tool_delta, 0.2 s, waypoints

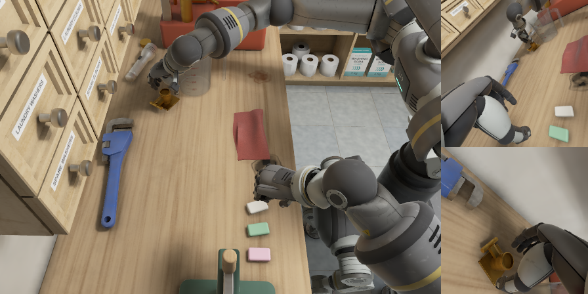R -159 699 753, 10 98 19, -92 2 39, 51, tips 13 8 105, 18 71 105, 3 72 105, -10 72 102, -23 74 92. L 96 588 339, -8 99 7, 80 10 -59, 25, tips 13 -13 104, 13 -66 105, 5 -36 62, -8 -34 55, -18 -33 50. Camera 773, 0 79 61, 100 0 0

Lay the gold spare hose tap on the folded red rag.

R492513504502494512501t500500500i500499500m500500500r500500500l500500500 L500500500500500500499t500500500i500500500m500500500r500500500l501500499
